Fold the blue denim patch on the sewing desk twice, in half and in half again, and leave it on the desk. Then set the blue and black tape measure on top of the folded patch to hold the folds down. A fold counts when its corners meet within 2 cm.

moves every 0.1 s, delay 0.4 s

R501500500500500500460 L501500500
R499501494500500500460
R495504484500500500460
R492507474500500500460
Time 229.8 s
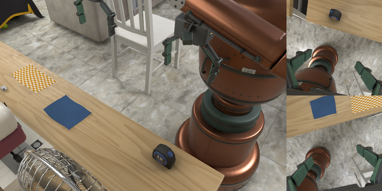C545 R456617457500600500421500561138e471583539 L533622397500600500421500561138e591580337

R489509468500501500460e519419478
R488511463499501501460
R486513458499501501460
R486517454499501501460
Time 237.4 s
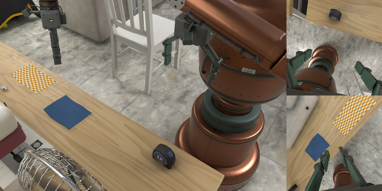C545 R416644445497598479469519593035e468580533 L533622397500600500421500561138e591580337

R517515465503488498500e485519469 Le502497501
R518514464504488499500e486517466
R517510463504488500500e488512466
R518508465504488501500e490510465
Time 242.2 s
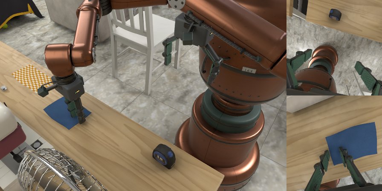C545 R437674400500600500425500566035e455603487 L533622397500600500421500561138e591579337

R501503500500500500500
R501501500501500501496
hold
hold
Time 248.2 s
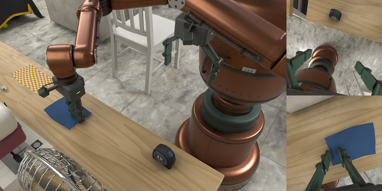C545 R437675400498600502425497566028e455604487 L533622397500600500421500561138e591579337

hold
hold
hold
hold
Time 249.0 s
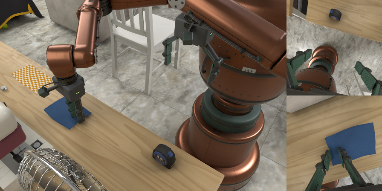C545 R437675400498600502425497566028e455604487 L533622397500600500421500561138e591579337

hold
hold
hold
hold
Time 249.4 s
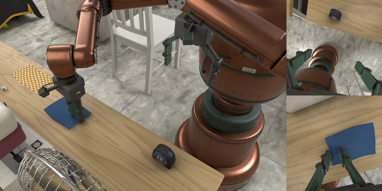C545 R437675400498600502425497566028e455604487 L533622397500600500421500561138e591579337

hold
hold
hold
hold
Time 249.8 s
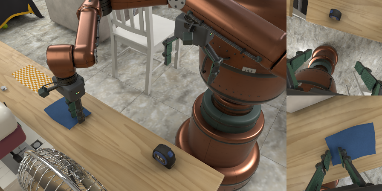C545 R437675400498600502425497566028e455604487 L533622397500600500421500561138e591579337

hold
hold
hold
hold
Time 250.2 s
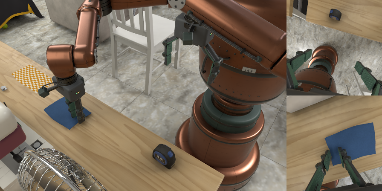C545 R437675400498600502425497566028e455604487 L533622397500600500421500561138e591579337

hold
hold
hold
hold
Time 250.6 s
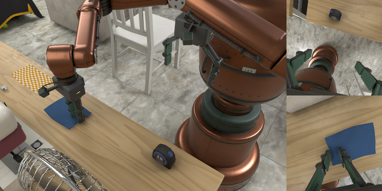C545 R437675400498600502425497566028e455604487 L533622397500600500421500561138e591579337

hold
hold
hold
hold
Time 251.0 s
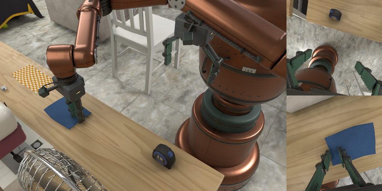C545 R437675400498600502425497566028e455604487 L533622397500600500421500561138e591579337

hold
hold
hold
hold
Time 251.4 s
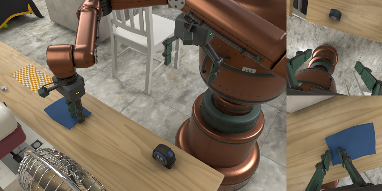C545 R437675400498600502425497566028e455604487 L533622397500600500421500561138e591579337

hold
hold
hold
hold
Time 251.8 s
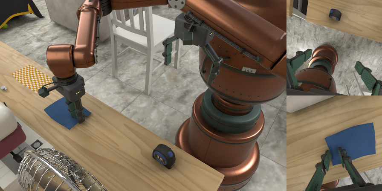C545 R437675400498600502425497566028e455604487 L533622397500600500421500561138e591579337

hold
hold
hold
hold
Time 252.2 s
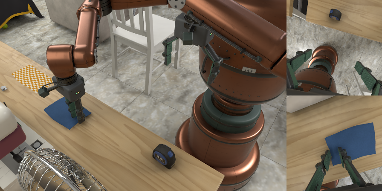C545 R437675400498600502425497566028e455604487 L533622397500600500421500561138e591579337

hold
R501500499500500500496
hold
hold
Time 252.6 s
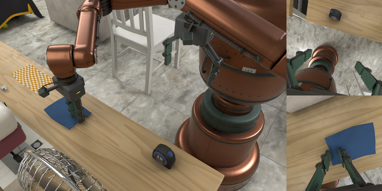C545 R437675400498600502425497566028e455604487 L533622397500600500421500561138e591579337

R500500500
Re499496500
hold
hold
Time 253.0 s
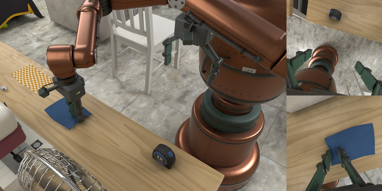C545 R437675400498600502425497566024e455604487 L533622397500600500421500561138e591579337

hold
hold
hold
hold
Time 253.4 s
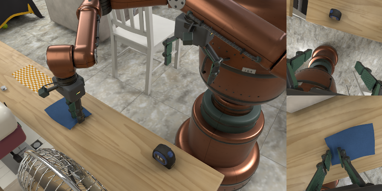C545 R437675400498600502425497566024e455603487 L533622397500600500421500561138e591580337

hold
hold
hold
hold
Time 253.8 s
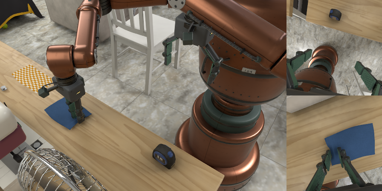C545 R437675400498600502425497566024e455602487 L533622397500600500421500561138e591580337

hold
hold
hold
hold
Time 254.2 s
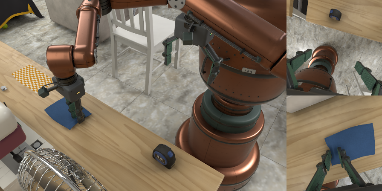C545 R437675400498600502425497566024e455603487 L533622397500600500421500561138e591580337

hold
hold
hold
hold
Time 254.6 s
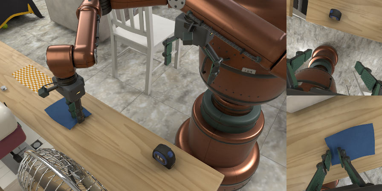C545 R437675400498600502425497566024e455603487 L533622397500600500421500561138e591580337

hold
hold
hold
hold
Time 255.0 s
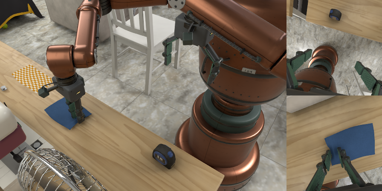C545 R437675400498600502425497566024e455603487 L533622397500600500421500561138e591580337

hold
hold
hold
hold
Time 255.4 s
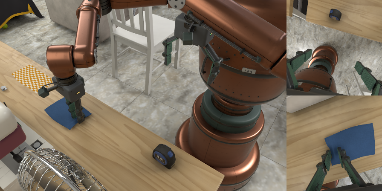C545 R437675400498600502425497566024e455603487 L533622397500600500421500561138e591580337

hold
hold
hold
hold
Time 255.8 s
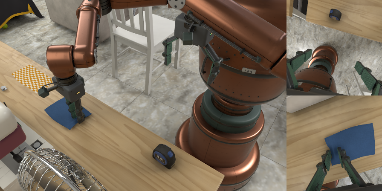C545 R437675400498600502425497566024e455603487 L533622397500600500421500561138e591580337

hold
hold
hold
hold
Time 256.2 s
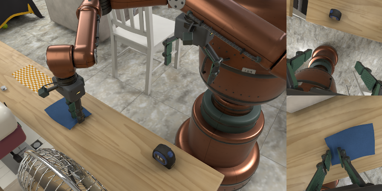C545 R437675400498600502425497566024e455603487 L533622397500600500421500561138e591580337

hold
hold
hold
hold
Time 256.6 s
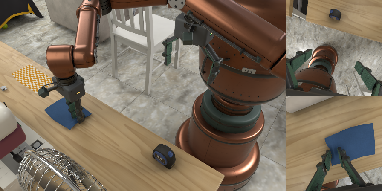C545 R437675400498600502425497566024e455603487 L533622397500600500421500561138e591580337

hold
hold
hold
hold
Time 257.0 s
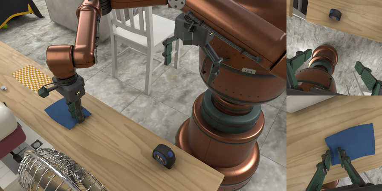C545 R437675400498600502425497566024e455603487 L533622397500600500421500561138e591580337

hold
hold
hold
R500500500500500500496
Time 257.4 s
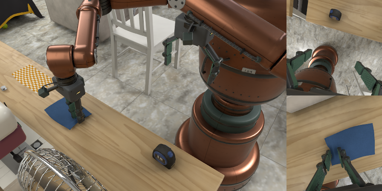C545 R437675400498600502425497566024e455603487 L533622397500600500421500561138e591580337

hold
hold
R501500500
hold
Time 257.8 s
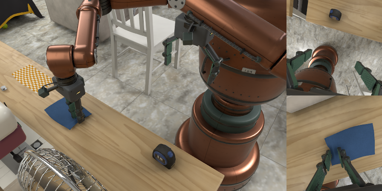C545 R437675400498600502425497566024e455603487 L533622397500600500421500561138e591580337

hold
hold
hold
hold
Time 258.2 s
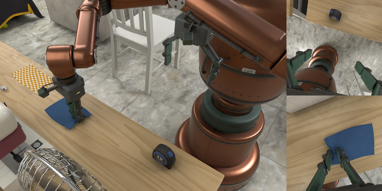C545 R437675400498600502425497566020e455603487 L533622397500600500421500561138e591580337

hold
hold
hold
hold
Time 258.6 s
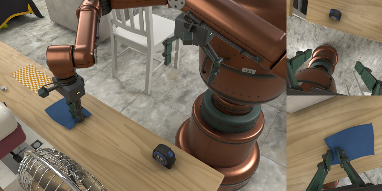C545 R437675400498600502425497566020e455603487 L533622397500600500421500561138e591580337

hold
hold
hold
hold
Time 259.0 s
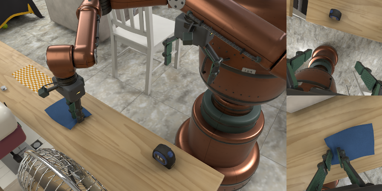C545 R437675400498600502425497566020e455603487 L533622397500600500421500561138e591580337

hold
hold
hold
hold
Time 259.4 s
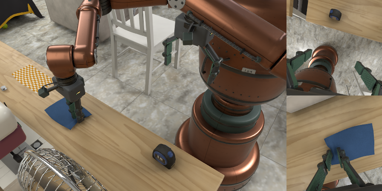C545 R437675400498600502425497566020e455603487 L533622397500600500421500561138e591580337

hold
hold
hold
hold
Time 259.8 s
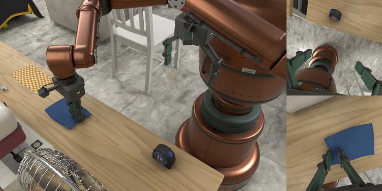C545 R437675400498600502425497566020e455603487 L533622397500600500421500561138e591580337

hold
hold
hold
hold
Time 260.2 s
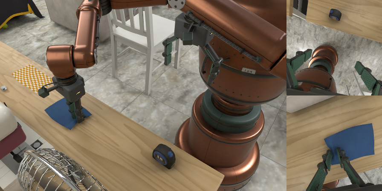C545 R437675400498600502425497566020e455603487 L533622397500600500421500561138e591580337

hold
hold
hold
hold
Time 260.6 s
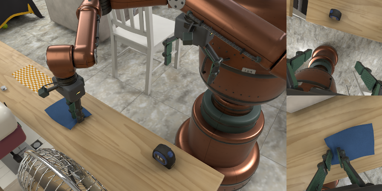C545 R437675400498600502425497566020e455603487 L533622397500600500421500561138e591580337

hold
hold
hold
hold
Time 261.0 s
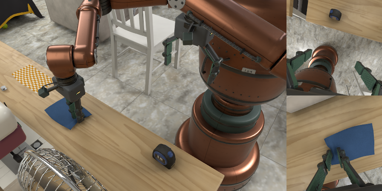C545 R437675400498600502425497566020e455603487 L533622397500600500421500561138e591580337

hold
hold
hold
hold
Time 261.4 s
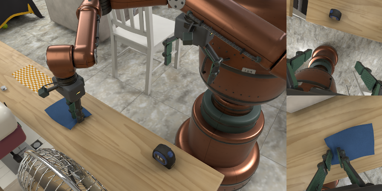C545 R437675400498600502425497566020e455603487 L533622397500600500421500561138e591580337

hold
hold
hold
hold
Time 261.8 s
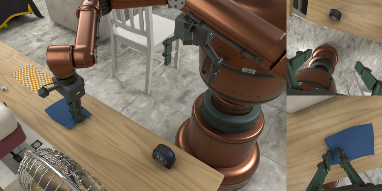C545 R437675400498600502425497566020e455603487 L533622397500600500421500561138e591580337

hold
hold
hold
hold
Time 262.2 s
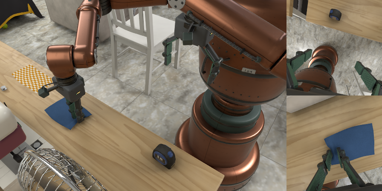C545 R437675400498600502425497566020e455603487 L533622397500600500421500561138e591580337

hold
R501500500500500500497
hold
R500500500
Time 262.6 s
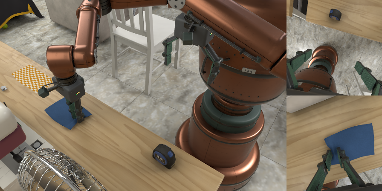C545 R437675400498600502425497566020e455603487 L533622397500600500421500561138e591580337

hold
hold
hold
hold
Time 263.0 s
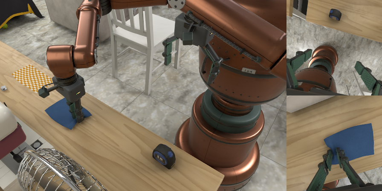C545 R437675400498600502425497566017e455603487 L533622397500600500421500561138e591580337

hold
hold
hold
hold
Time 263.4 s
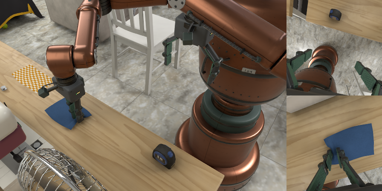C545 R437675400498600502425497566017e455603486 L533622397500600500421500561138e591580337

hold
hold
hold
hold
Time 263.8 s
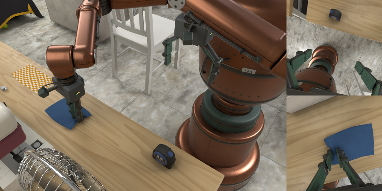C545 R437675400498600502425497566017e455603487 L533622397500600500421500561138e591580337

hold
hold
hold
hold
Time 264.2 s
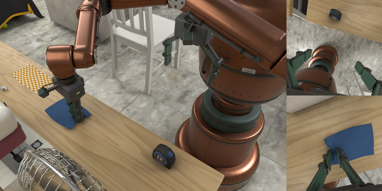C545 R437675400498600502425497566017e455603487 L533622397500600500421500561138e591580337

hold
hold
hold
hold
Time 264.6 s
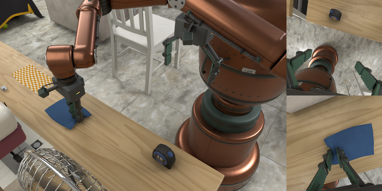C545 R437675400498600502425497566017e455603487 L533622397500600500421500561138e591580337

hold
hold
hold
hold
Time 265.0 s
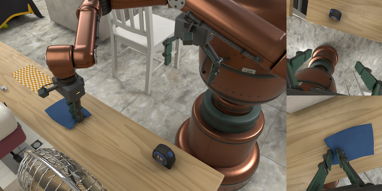C545 R437675400498600502425497566017e455603487 L533622397500600500421500561138e591580337

hold
hold
hold
hold
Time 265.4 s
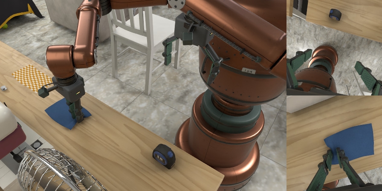C545 R437675400498600502425497566017e455603487 L533622397500600500421500561138e591580337

hold
hold
hold
hold
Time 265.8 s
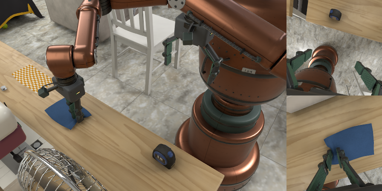C545 R437675400498600502425497566017e455603487 L533622397500600500421500561138e591580337

hold
hold
hold
hold
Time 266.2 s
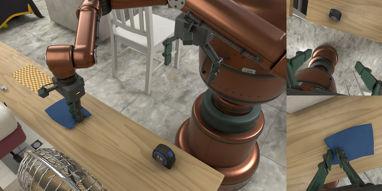C545 R437675400498600502425497566017e455603487 L533622397500600500421500561138e591580337

hold
hold
hold
hold
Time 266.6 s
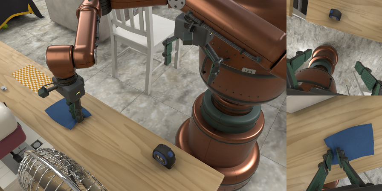C545 R437675400498600502425497566017e455603487 L533622397500600500421500561138e591580337

hold
hold
hold
hold
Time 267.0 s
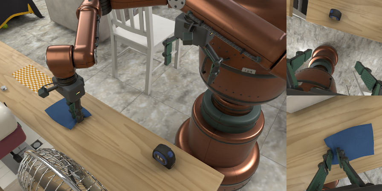C545 R437675400498600502425497566017e455603487 L533622397500600500421500561138e591580337

hold
hold
hold
hold
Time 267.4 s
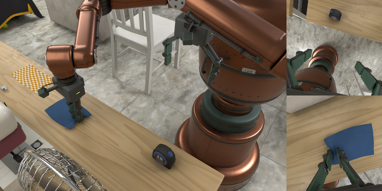C545 R437675400498600502425497566017e455603487 L533622397500600500421500561138e591580337

hold
R501500500500500500496
hold
hold
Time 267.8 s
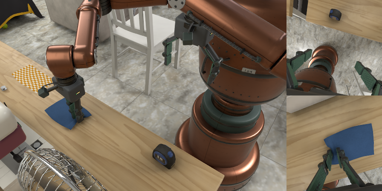C545 R437675400498600502425497566017e455603487 L533622397500600500421500561138e591580337

hold
R501500500500500500497
hold
hold
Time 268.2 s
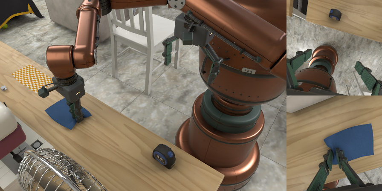C545 R437675400498600502425497566013e455603486 L533622397500600500421500561138e591580337

hold
R500500500500500500497
hold
hold
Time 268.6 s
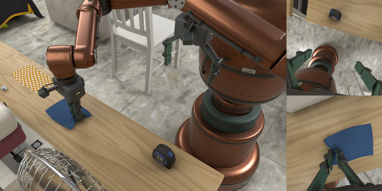C545 R437675400498600502425497566010e455603486 L533622397500600500421500561138e591580337

hold
hold
hold
hold
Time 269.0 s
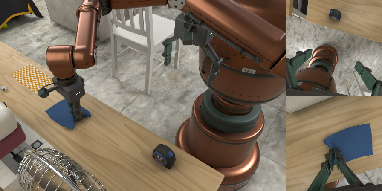C545 R437675400498600502425497566005e455603486 L533622397500600500421500561138e591580337

hold
hold
hold
hold
